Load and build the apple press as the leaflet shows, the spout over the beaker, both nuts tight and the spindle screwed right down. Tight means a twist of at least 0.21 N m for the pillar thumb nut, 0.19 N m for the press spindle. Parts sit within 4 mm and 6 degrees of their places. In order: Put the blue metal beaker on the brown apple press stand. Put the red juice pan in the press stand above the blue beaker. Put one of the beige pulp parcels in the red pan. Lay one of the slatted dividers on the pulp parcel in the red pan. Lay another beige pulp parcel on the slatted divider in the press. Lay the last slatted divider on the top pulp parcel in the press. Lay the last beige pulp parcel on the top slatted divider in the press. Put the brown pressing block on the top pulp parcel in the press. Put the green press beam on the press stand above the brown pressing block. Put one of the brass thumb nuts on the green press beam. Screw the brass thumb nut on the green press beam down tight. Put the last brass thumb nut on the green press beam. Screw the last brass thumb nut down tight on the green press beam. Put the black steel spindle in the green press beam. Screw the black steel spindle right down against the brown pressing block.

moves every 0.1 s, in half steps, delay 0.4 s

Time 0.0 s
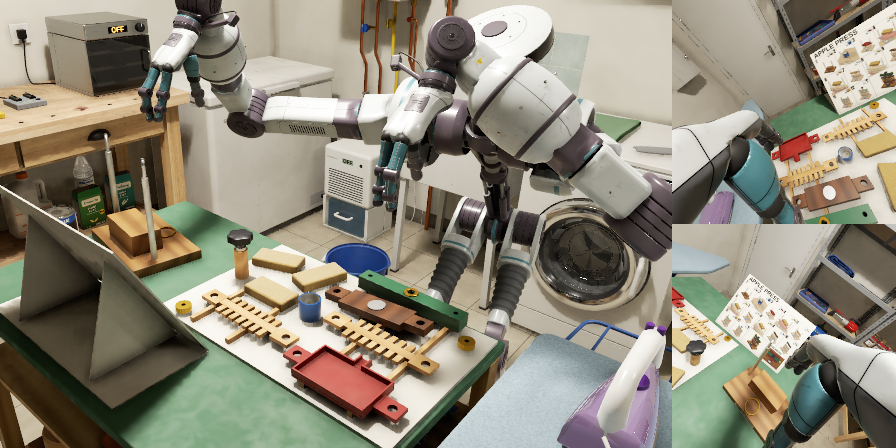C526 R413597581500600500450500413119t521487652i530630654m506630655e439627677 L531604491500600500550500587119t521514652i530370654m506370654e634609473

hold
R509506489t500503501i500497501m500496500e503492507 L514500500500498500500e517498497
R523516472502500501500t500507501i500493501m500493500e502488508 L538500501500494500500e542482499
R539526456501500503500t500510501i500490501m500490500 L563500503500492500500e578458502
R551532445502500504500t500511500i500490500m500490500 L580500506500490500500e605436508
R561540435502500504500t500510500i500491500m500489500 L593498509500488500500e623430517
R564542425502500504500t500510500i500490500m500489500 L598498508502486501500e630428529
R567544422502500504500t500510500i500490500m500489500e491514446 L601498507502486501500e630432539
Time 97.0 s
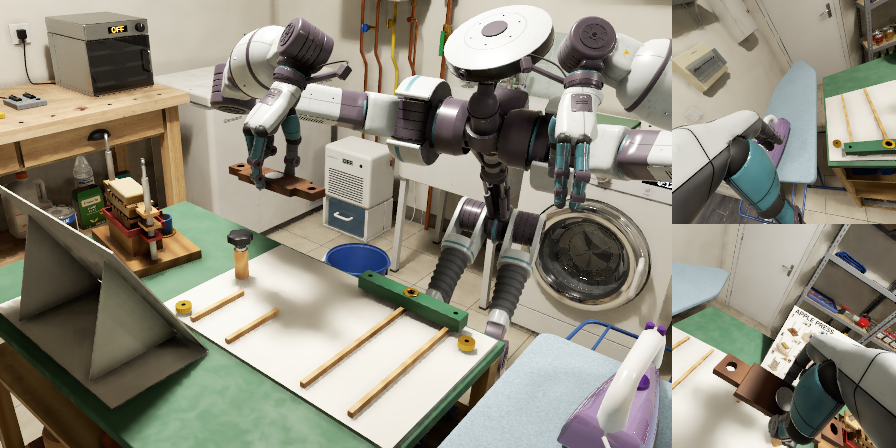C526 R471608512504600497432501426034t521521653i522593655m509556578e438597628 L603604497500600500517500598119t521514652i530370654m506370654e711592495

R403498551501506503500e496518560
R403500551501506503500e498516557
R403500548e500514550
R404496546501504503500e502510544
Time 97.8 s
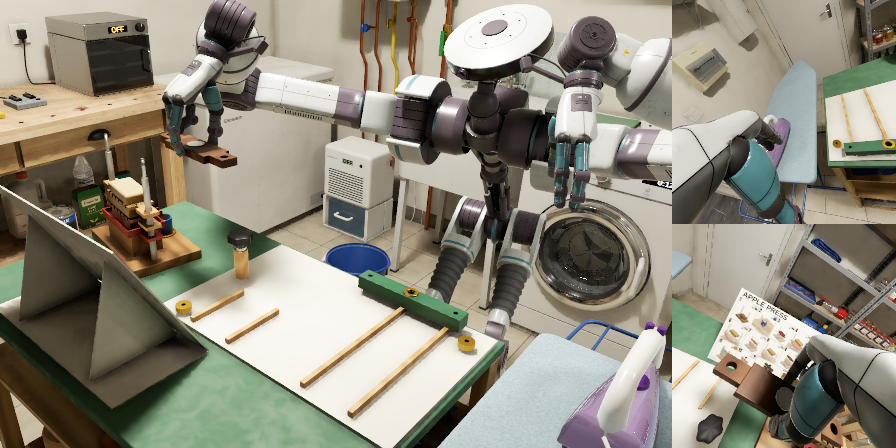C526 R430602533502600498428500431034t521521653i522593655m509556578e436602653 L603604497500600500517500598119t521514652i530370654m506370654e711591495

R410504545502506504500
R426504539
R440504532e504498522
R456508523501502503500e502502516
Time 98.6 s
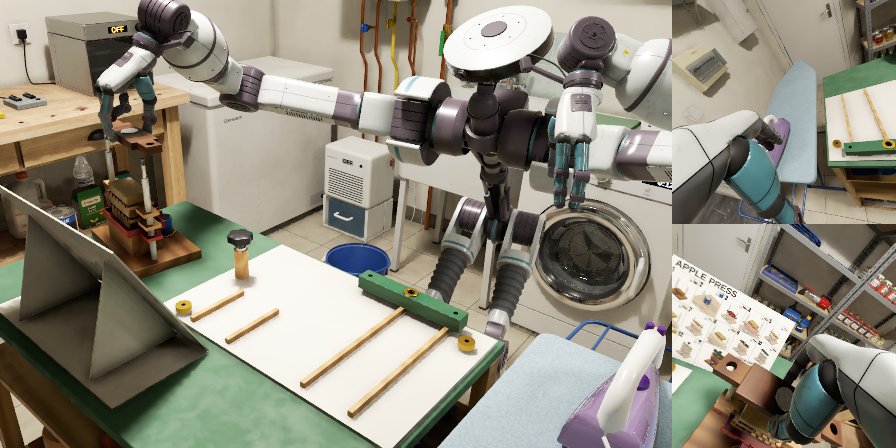C526 R392603552501600500424501435034t521521653i522593655m509556578e437605666 L603604497500600500517500598119t521514652i530370654m506370654e711592495

hold
R501502496
R500506493503500499500
R502508494
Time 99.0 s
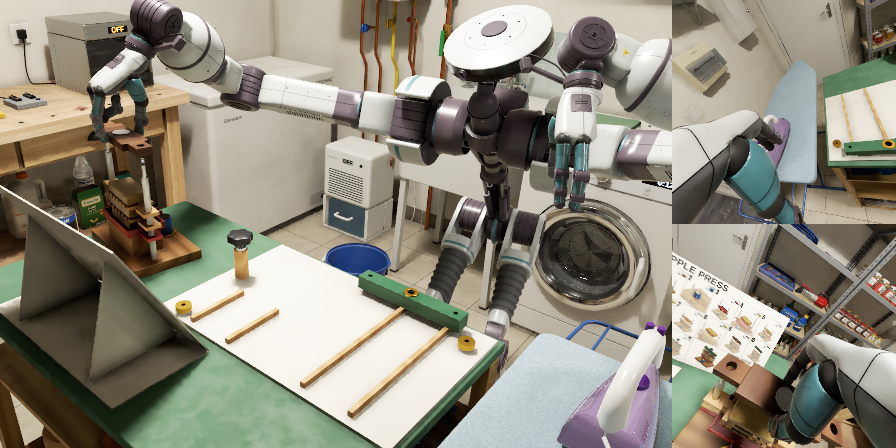C526 R388604554500600500423500436034t521521653i522593655m509556578e437606667 L603604497500600500517500598119t521514652i530370654m506370654e711592495

R502508497
R500516500
R499524502
R499536502
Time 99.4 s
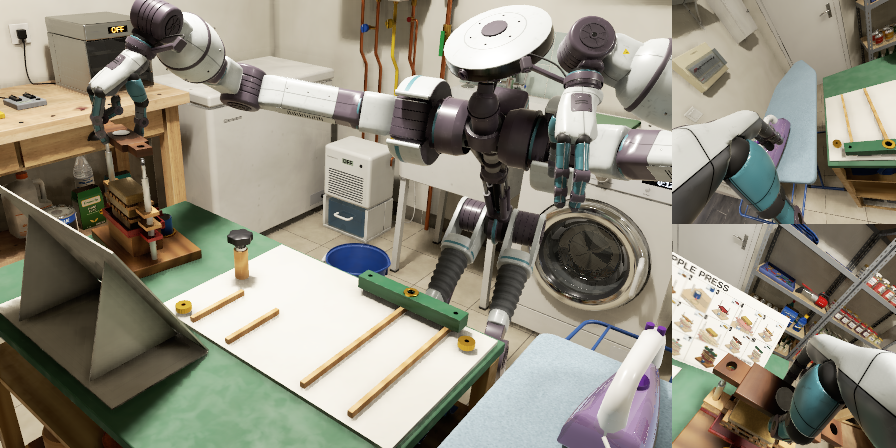C526 R388605553500600501423501436034t521521653i522593655m509556578e437606666 L603604497500600500517500598119t521514652i530370654m506370654e711592495

R498544499
R499538497498500499500
R502530501
R502528501
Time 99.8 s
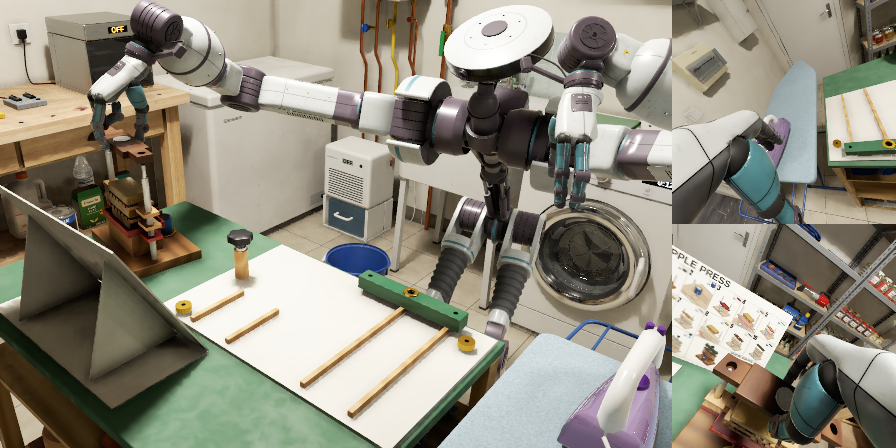C526 R388608553500600502423501436034t521521653i522593655m509556578e437607667 L603604497500600500517500598119t521514652i530370654m506370654e711592495

R502532501
R500540500
R500542500
R501538498
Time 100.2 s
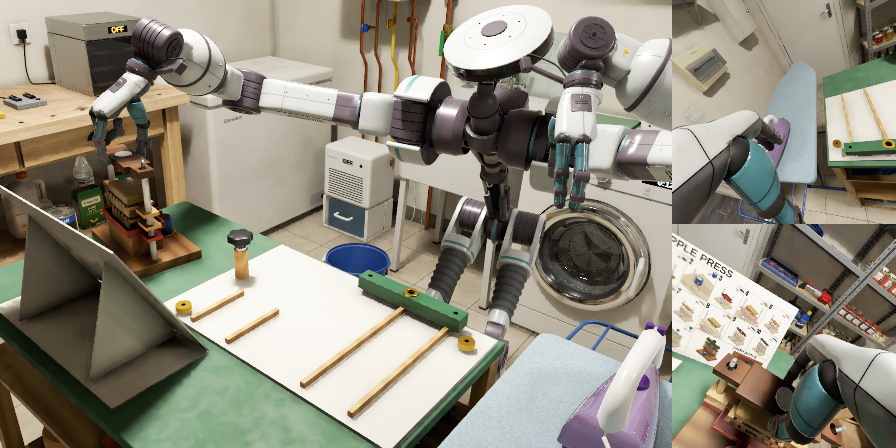C526 R388617553500600501423501436034t521521653i522593655m509556578e437610670 L603604497500600500517500598119t521514652i530370654m506370654e711592495

R501528498
R500520500
R500512500
R500506500
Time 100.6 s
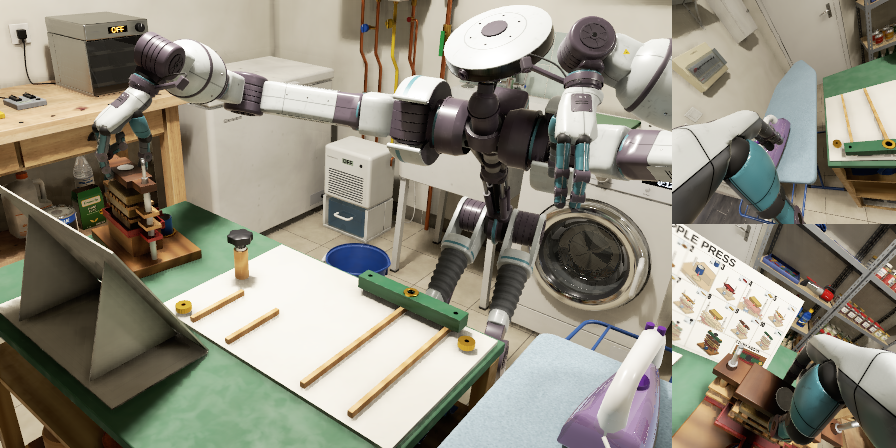C526 R388625553500600501423501436034t521521653i522593655m509556578e438612673 L603604497500600500517500598119t521514652i530370654m506370654e711592495

hold
hold
hold
Rt501509499i501492499
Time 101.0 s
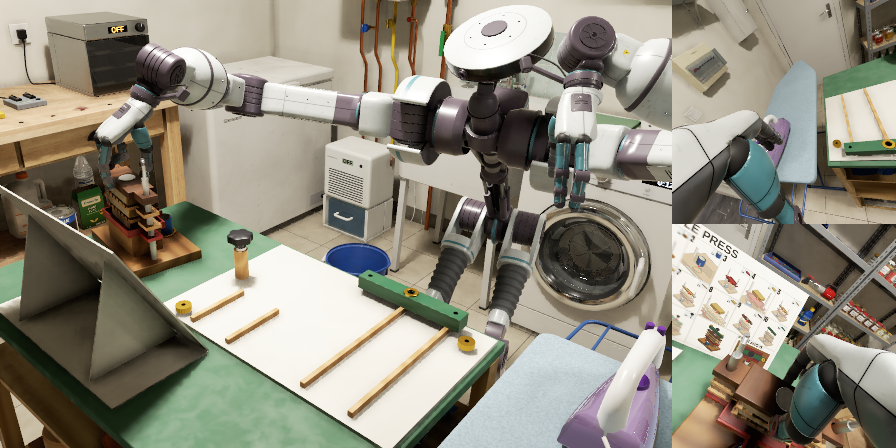C526 R388630553500600501423501436034t521520653i522593655m509556578e438613674 L603604497500600500517500598119t521514652i530370654m506370654e711592495

R499500502t500499500i500499500
R499502502i500501500
hold
Rt500499500i500501500
Ri500501500
Rt500495500i500505500m500500501
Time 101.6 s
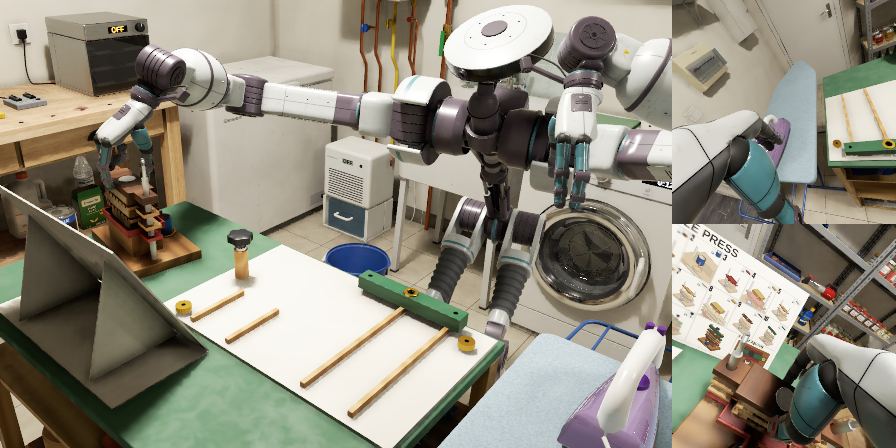C526 R388630553500600501423501436036t521519653i521594655m509556578e438614674 L603604497500600500517500598119t521514652i530370654m506370654e711592495

Rt500493500i500509500m500499506
Rt500493500i500509500m500499507
Rt500496500i500505500m500500507
Rm500500507
Rm499499506
Rm499499505
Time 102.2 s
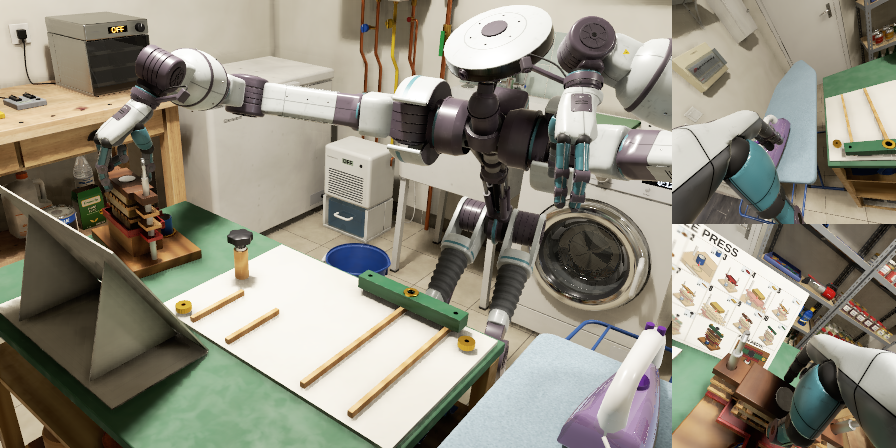C526 R388630553500600501423501436045t521513653i521602655m509555582e438614674 L603604497500600500517500598119t521514652i530370654m506370654e711592495

R500498500
R502486501
R502464501
R500450500e497482486 Le500500500
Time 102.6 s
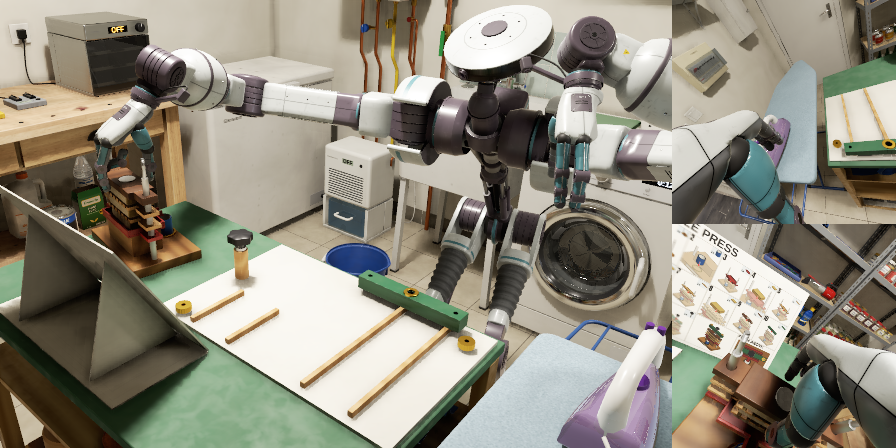C526 R388630553500600501423501436049t521510653i521605655m508554591e438614674 L603604497500600500517500598119t521514652i530370654m506370654e711592495

R498450499
R500464500
hold
R500498500
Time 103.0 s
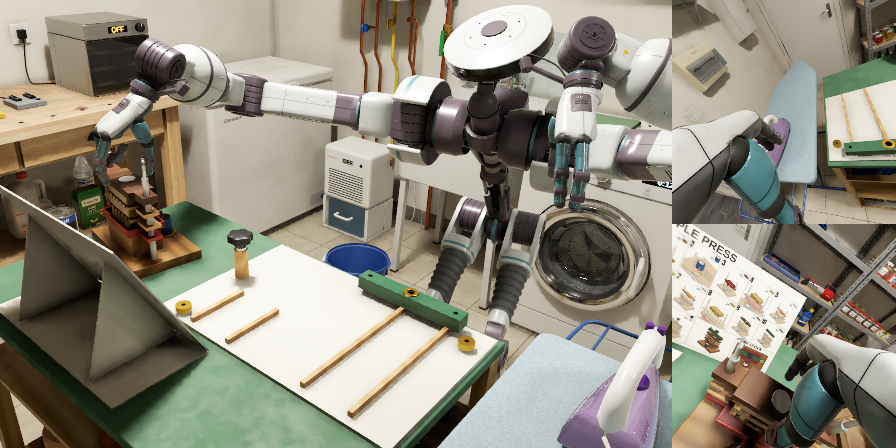C526 R388625553500600501423501436049t521510653i521605655m508554592e438613674 L603604497500600500517500598119t521514652i530370654m506370654e711592495

hold
hold
Ri500502500m500500501
Rt500495501i503508501m500501514
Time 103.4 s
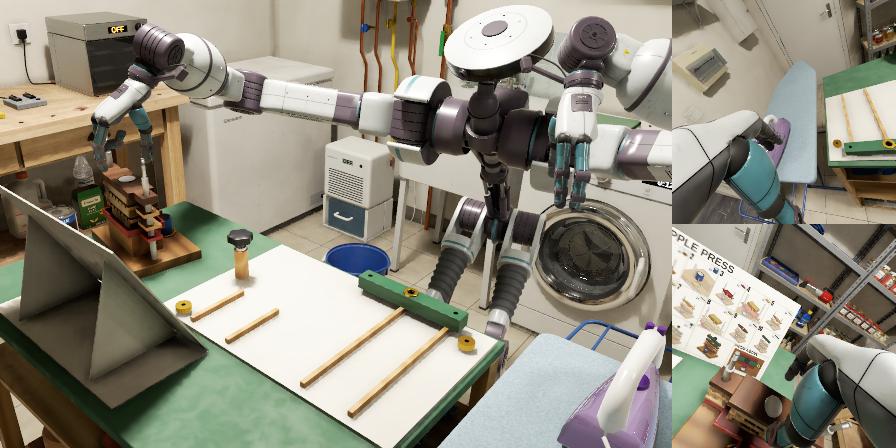C526 R388619553500600501423501436049t521510653i521605655m508554592e438610671 L603604497500600500517500598119t521514652i530370654m506370654e711592495

Rt500486501i506512501m499512538
Rt501481499i510519499m499547555
Rt501482498i507516498m501571544
Ri506511498m502552522
Rt500495499m502528502
Rm501513499
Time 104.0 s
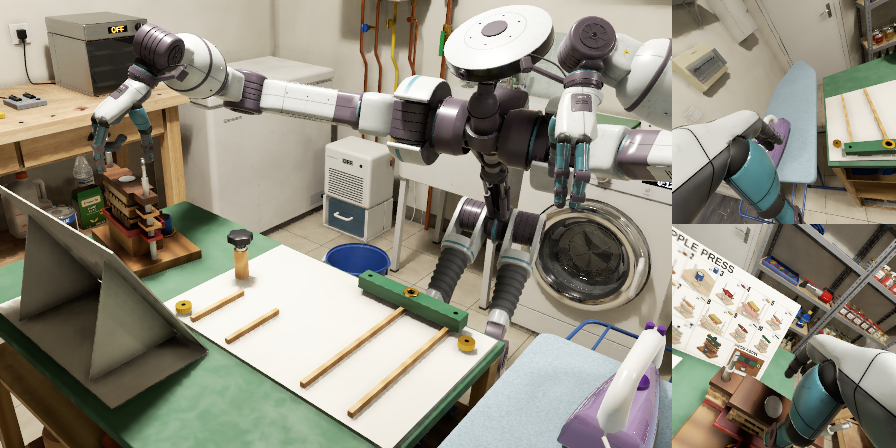C526 R388619553500600501423501436060t521504654i524613656m508555611e438610671 L603604497500600500517500598119t521514652i530370654m506370654e711592495

hold
R502500501t500501500i500496501m500497500
R517500511t500504501i500493501m500490500
R539500524500498500500t500507501i500491500m500488500
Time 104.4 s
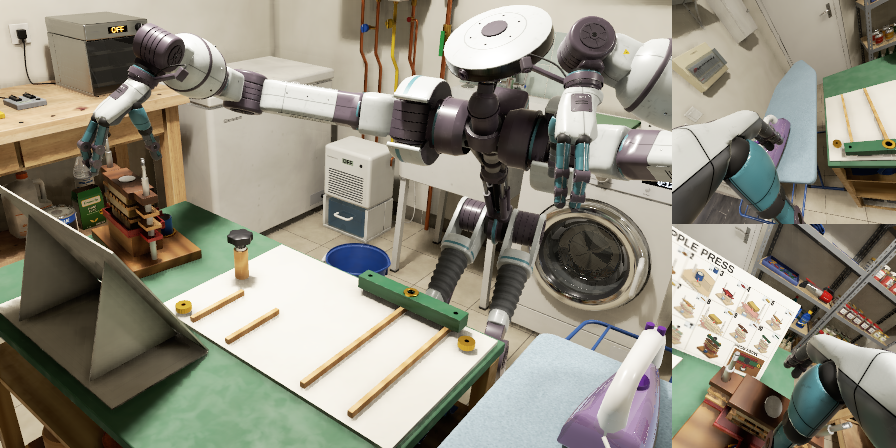C526 R388619553500600501423501436119t522486652i533630654m509623655e438610671 L603604497500600500517500598119t521514652i530370654m506370654e711592495

R560502533t500510501i500490500m500489500
R574504537500498500500t499511500i500490500m500489500
R588508530500496500500t499511500i500490500m500489500
R601516517501496498500t500510500i500490500m500489500
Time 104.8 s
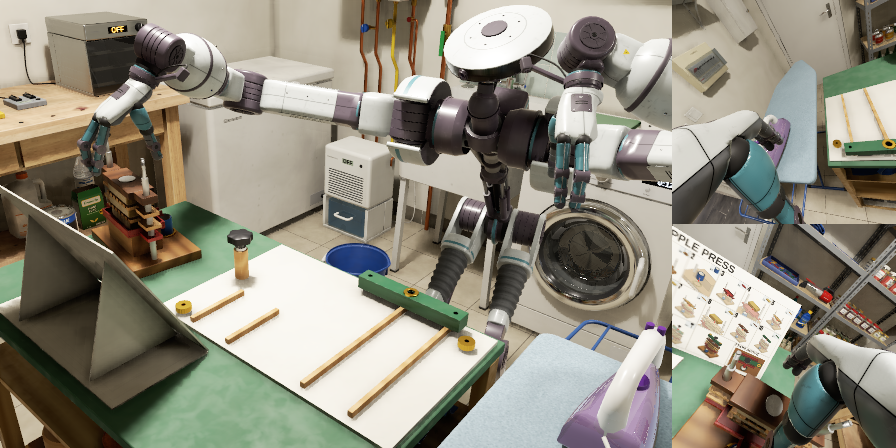C526 R391620555500600501423501436113t522489652i533624655m509621654e438611675 L603604496500600500517500598119t521514652i530370654m506370654e711592495

R604524492501496498500t500510500i500490500m500490500
R599530467501496498500t500511500i500489500m500489500
R585534444502496497500t500511500i500489500m500489500e488492461 Le500500500
R576534430t500511500i500489500m500495500e485488444
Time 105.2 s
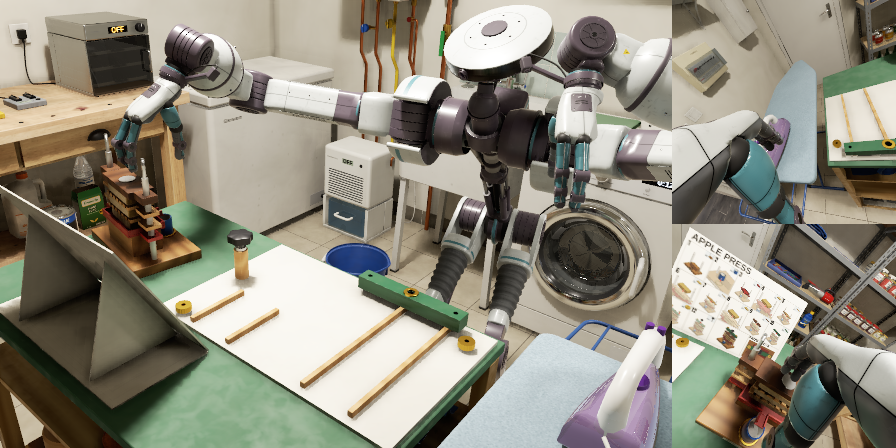C526 R405620561499600500425499434089t521501653i533612655m509609654e441613683 L603604497500600500517500598119t521514652i530370654m506370654e711592495

R578530427499496497500t500510500i500495500m500496500
R584528431t500508500i500495500m500497500
R589524439500498500500t500502500m500496500
R591520443500496500500t500499500i500499500m500499500
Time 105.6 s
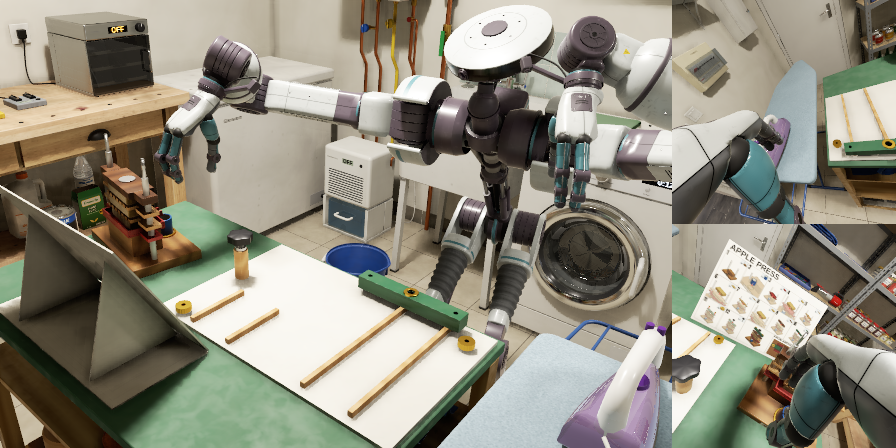C526 R426627555499600501426500432062t521514653i533598655m509595654e440613681 L603604497500600500517500598119t521514652i530370654m506370654e711592495

R592518446t500501500i500499500e490492428
R593518451500496500500t500506499i500497499m500498499e493484431
R594516457500496500500t500501500i500499500m500501500
R597516459498496499500t500501500m500501500
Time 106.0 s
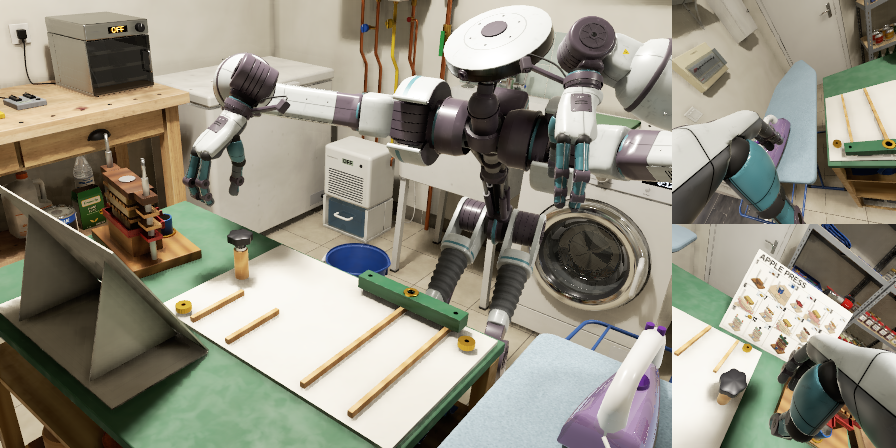C526 R444633540500600501428500431046t521524653i533591655m509590654e437611666 L603604497500600500517500598119t521514652i530370654m506370654e711592495

R598516457498496499500
R598514457e505488410
R600514459501496498500e511486404
R602512460e514486404
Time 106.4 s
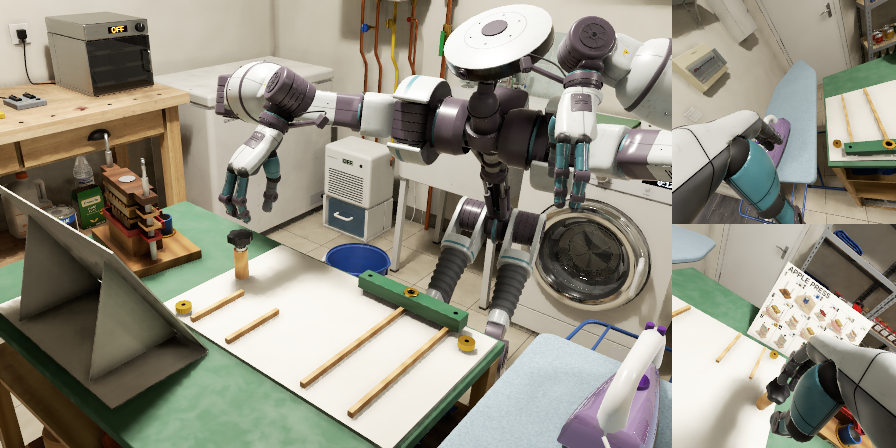C526 R464636529500600501429500429042t521527653i533589654m509589654e435609650 L603604497500600500517500598119t521514652i530370654m506370654e711591495

R600512461500496500500
R599512463
R600514459500496500500e531490396
R599516456e536490396
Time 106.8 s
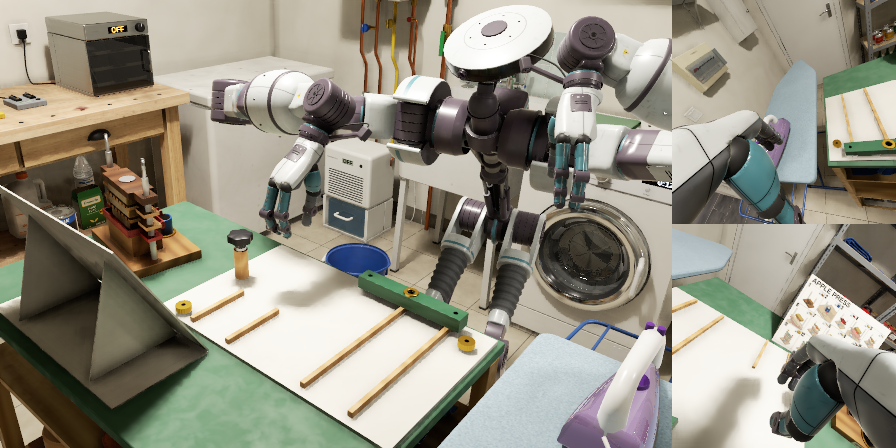C526 R485640520500600500431500427044t521526653i533590655m509591654e436607631 L603604497500600500517500598119t521514652i530370654m506370654e711592495

R601516457500496500500e539494399
R600518459498496499500e544500402
R596522461498496499500e548502407
R589526464500496500500e551486416
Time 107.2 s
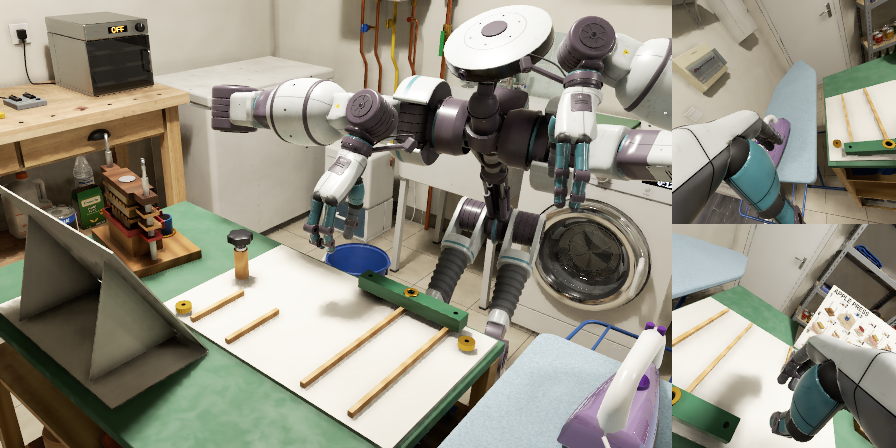C526 R507643511500600500433500426044t521526653i533590655m509591654e441605608 L603604497500600500517500598119t521514652i530370654m506370654e711591495

R574532468e546472435
R554538476e534486453
R532540488e520510470
R511536495e505516489
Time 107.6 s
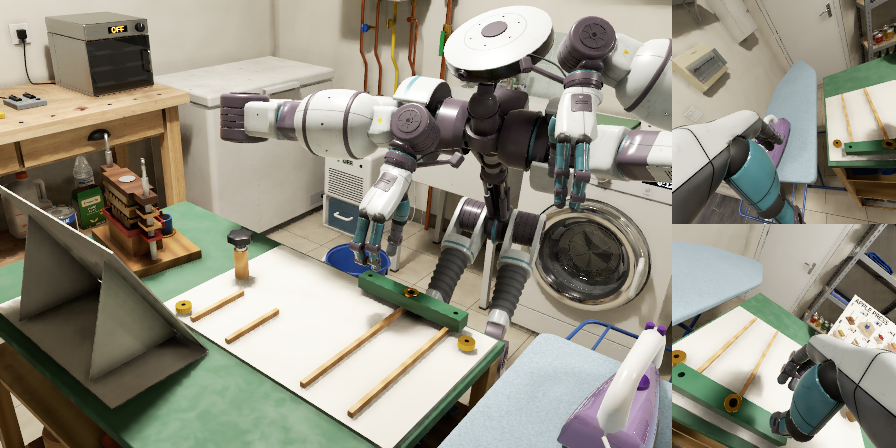C526 R528647502500600500435500424044t521526653i533590655m509591654e450605586 L603604497500600500517500598119t521514652i530370654m506370654e711592495

R501520498e498510499
R499508502
hold
hold
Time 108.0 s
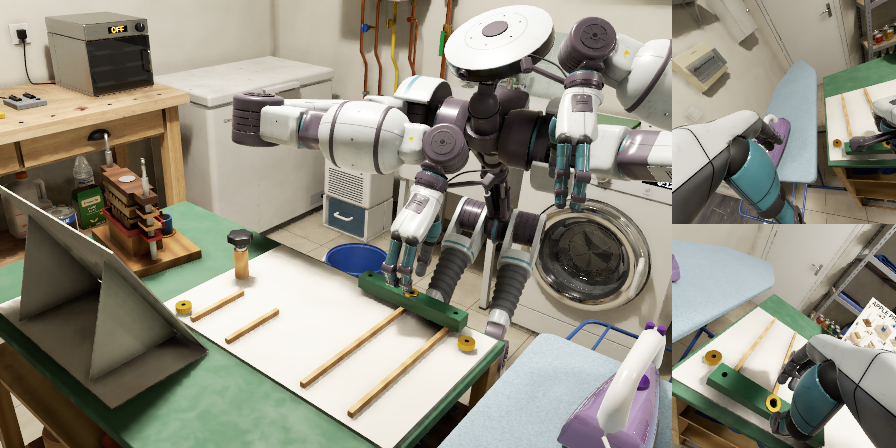C526 R541655496499600501436500423044t521526653i533590655m509591654e458602574 L603605497500600500517500598119t521514652i530370654m506370654e711592495

R499516502
R499532504
R501534503
R500524500t500501500i500498500m500499500
